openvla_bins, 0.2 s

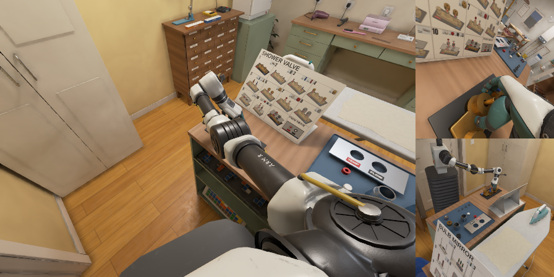R 114 -79 812, -1 63 77, 94 27 -22, 55, tips 13 12 125, 24 82 125, 5 81 126, -10 42 57, -22 41 51. Base. Head -25 50. Camera 642, 0 -63 -77

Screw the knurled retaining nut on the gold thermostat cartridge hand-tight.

128 129 128 128 101 95 167 129 129 128 128 128 128 128 129 128 128 127 131 128 128 131 128 128 128 128 128
